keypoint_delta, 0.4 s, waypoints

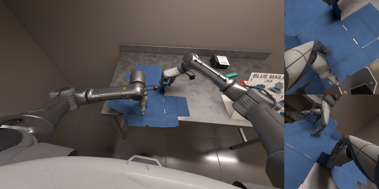R 158 601 505, -14 99 -3, -99 -14 2, 0, tips 19 43 119, 20 59 119, 7 48 71, -11 45 63. L 17 624 329, 7 79 -61, -8 -61 -79, 103, tips 9 10 133, 24 -109 136, 7 -110 136, -12 -111 132. Base. Camera 677, 0 81 58, 100 0 0

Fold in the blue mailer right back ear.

R500511408500496548500496547t501514494i503486495m500500501r500500500 L499512497499486492500501491t500500500i500496499m498479497r501497499 B499500500
